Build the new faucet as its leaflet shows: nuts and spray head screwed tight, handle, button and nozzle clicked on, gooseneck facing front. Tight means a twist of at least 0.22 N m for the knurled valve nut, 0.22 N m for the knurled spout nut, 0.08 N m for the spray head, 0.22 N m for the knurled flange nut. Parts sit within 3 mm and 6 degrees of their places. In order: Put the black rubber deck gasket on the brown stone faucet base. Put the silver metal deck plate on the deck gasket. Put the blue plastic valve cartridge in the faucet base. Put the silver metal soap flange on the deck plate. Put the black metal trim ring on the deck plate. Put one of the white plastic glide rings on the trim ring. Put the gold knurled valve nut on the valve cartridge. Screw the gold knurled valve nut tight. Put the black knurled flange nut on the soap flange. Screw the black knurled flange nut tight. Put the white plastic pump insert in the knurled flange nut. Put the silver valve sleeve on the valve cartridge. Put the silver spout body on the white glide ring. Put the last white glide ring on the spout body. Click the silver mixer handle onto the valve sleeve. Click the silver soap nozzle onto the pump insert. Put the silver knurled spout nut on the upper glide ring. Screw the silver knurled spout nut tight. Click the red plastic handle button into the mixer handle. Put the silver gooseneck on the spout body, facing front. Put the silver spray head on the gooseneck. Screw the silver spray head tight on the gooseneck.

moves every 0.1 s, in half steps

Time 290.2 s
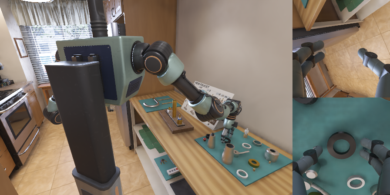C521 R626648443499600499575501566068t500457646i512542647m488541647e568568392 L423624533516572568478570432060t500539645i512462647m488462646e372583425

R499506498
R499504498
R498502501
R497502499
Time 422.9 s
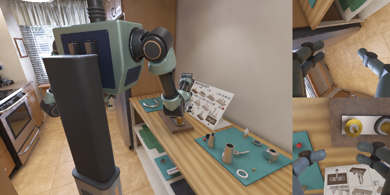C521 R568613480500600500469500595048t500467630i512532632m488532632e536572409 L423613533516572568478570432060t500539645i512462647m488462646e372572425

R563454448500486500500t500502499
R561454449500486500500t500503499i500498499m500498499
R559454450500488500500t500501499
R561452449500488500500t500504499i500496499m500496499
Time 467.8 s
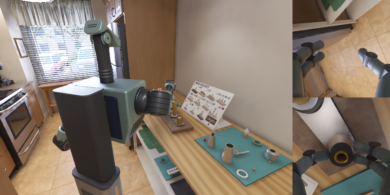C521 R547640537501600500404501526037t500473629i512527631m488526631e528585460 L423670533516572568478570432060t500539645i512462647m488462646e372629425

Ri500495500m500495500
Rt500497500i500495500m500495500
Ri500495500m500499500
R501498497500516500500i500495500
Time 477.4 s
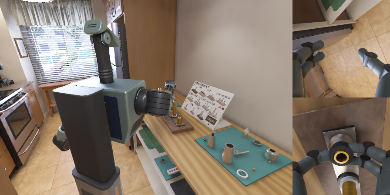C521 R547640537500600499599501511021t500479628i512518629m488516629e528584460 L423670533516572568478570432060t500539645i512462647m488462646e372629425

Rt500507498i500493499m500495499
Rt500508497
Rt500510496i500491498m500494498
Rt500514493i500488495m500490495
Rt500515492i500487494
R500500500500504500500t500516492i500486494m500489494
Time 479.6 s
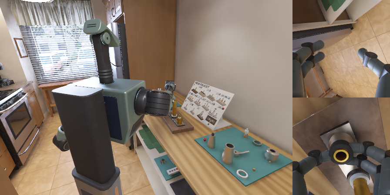C521 R547640537499600499599500484016t500481628i512517629m488510629e528584460 L423670533516571568478570432060t500539645i512462647m488462646e372629425

R502498504500512500500
R502498506500508500500
hold
hold
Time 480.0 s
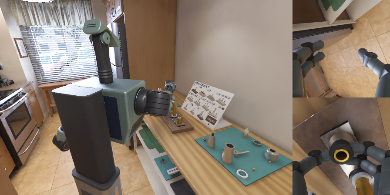C521 R547640536500600500598500481016t500481628i512518629m488511629e528585460 L423670532516571568478570432060t500539645i512462647m488462646e372629425

hold
hold
hold
hold
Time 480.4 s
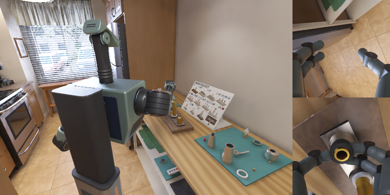C521 R547640536500600500598500480017t500481628i512519630m488511629e528586460 L423670532516571568478570432060t500539645i512462647m488462646e372629425

hold
hold
R503500501500500500500
hold
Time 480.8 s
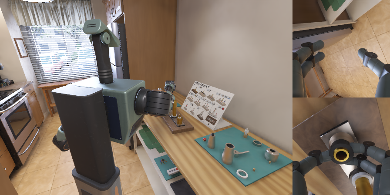C521 R547640536500600500598500480015t500482628i512518629m488510629e528586460 L423670532516571568478570432060t500539645i512462647m488462646e372629425

Rm500493496
hold
Rt500514493
Rt500509496i500489497m500498498
Rt500498501i500501500m500509501
Rt500490501i500509501m500513501
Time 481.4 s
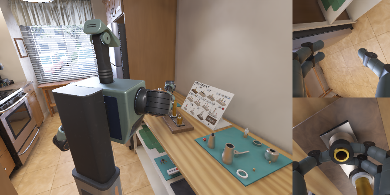C521 R547640536500600500598500481017t500481628i512519629m488511629e527586460 L423670533516572568478570432060t500539645i512462647m488462646e372629425

Rt500489502i500510502m500514502
Rt500490502i500509502m500515502
Rt500496501m500511502
Ri500502500m500506501
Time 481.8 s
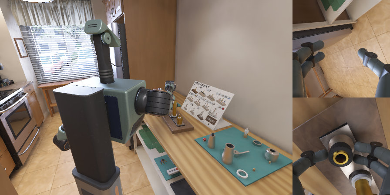C521 R548641537500600500598500480041t500470629i512529631m488528631e528586460 L423671533516572568478570432060t500539645i512462647m488462646e372629425

Rm500502500
hold
Ri500499500
hold
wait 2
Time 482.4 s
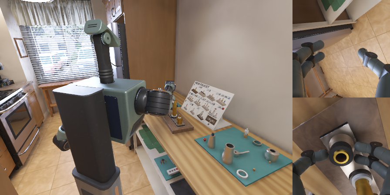C521 R547640537500600499598500480041t500470630i512528631m488529631e528586460 L423670533516572568478570432060t500539645i512462647m488462646e372629425

R500494500
R503490501501502502500
R503490503
R503492501
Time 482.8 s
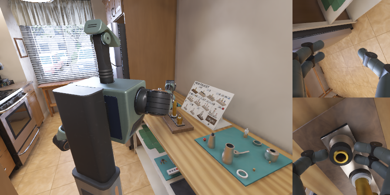C521 R548639538499600500598501480041t500470630i512528631m488529631e528583460 L423670533516572568478570432060t500539645i512462647m488462646e372629425

hold
hold
hold
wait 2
R498500496
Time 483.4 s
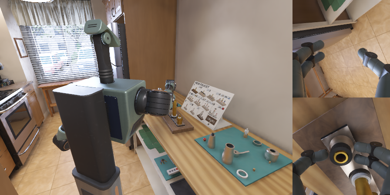C521 R548639538499600500598501480041t500470630i512528631m488529631e529583461 L423670533516572568478570432060t500539645i512462647m488462646e372629425

hold
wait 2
Rt500505500i500495500m500495500
hold
R500498496t500505500i500495500m500495500
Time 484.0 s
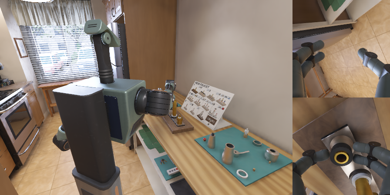C521 R548639538499600500598501480035t500473630i512525631m488526631e528583461 L423670533516572568478570432060t500539645i512462647m488462646e372629425

Rt500503500i500495500m500495500
Rt500498500i500495500m500495500
Ri500495500m500495500
Rt500499500i500499500m500499500
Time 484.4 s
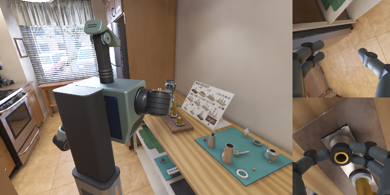C521 R548639538499600500598501479031t500473630i512520631m488521631e529583461 L423670533516572568478570432060t500539645i512462647m488462646e372629425

Rt500506497i500497498m500497498
Rt500512495i500494497m500494497
Rt500514493i500491495m500491495
Rt500510495i500493496m500492496
R500496496t500510495i500492496m500491496
Rt500511495i500491496
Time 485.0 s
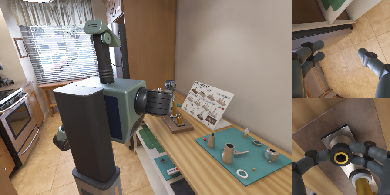C521 R548639538499600500598501479028t500476629i512520630m488521630e528583461 L423670533516572568478570432060t500539645i512462647m488462646e372629425

R500496496500502500500t500513495i500489496m500488496
R500496496500506500500m500488495
R500496496500508500500t500511495i500490496m500489496
R500496496500508500500t500510496i500492496m500491496
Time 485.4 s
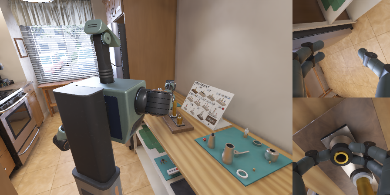C521 R548639538499600499597501476027t500476629i512520631m488521631e528583461 L423670533516572568478570432060t500539645i512462647m488462646e372629425

R500496496502508499500t500511495i500491496m500490496
R500496496502510499500t500512494i500490495m500489495
R500496496500510500500t500513494i500489495m500488495
R500496496500508500500
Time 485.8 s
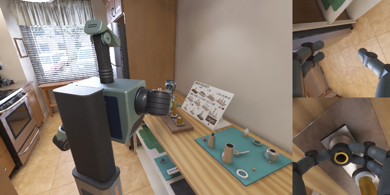C521 R548639538499600500595500470027t500476629i512519631m488521631e528583461 L423670533516572568478570432060t500539645i512462647m488462646e372629425

R500496496501506502500
R498496496501506502500
hold
R498498494500504500500
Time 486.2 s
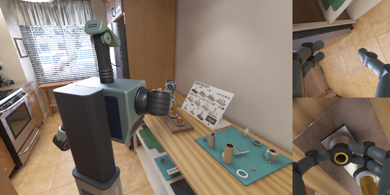C521 R548639538499600500595501468027t500476630i512519631m488521631e529583461 L423670533516572568478570432060t500539645i512462647m488462646e372629425

hold
R498498494500504500500
R498498494500504500500
R498498494500506500500
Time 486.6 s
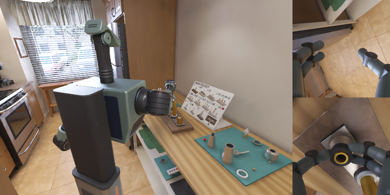C521 R548639538499600500594501466027t500476630i512519631m488521631e528583461 L423670533516572568478570432060t500539645i512462647m488462646e372629425

hold
R498498494500504500500
R498498494500504500500
R500498494500504500500
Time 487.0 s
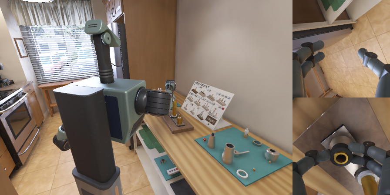C521 R548639538499600500593501464027t500476630i512519631m488521631e528583461 L423670533516572568478570432060t500539645i512462647m488462646e372629425

R498498494500504500500
R498498494500506500500
hold
R498498494500504500500
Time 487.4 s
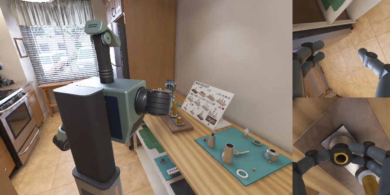C521 R548639538499600500592501462027t500476630i512519631m488521631e528583461 L423670533516572568478570432060t500539645i512462647m488462646e372629425

R498498494500504500500
R498498494500506500500
R498498494500508500500
R498498494500508500500
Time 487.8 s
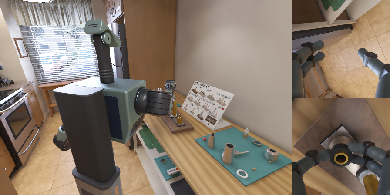C521 R548639538499600500591501459026t500476630i512518631m488521631e528583461 L423670533516572568478570432060t500539645i512462647m488462646e372629425

hold
hold
R498496496500500500500
hold
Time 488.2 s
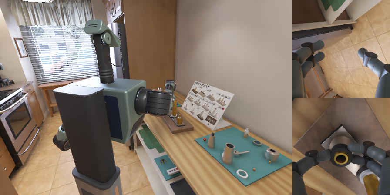C521 R548639538499600500591501459026t500476630i512518631m488521631e529582461 L423670533516572568478570432060t500539645i512462647m488462646e372629425

hold
hold
R498498496500500500500
hold
hold
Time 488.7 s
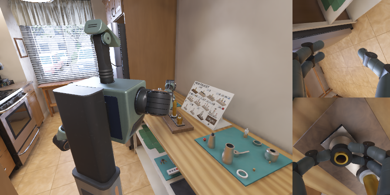C521 R548639538499600500591501459026t500476630i512518631m488521631e529582461 L423670533516572568478570432060t500539645i512462647m488462646e372629425

hold
Rt500512494i500491495m500488494
Rt500506498i500496498m500494498
Rt500499500i500500501m500500501
Rt500498500i500502500m500502500
Rt500497500i500503500m500503500
R500498496t500496500i500504499m500504499
Rt500494500i500510499m500506499
Rt500496500i500508500
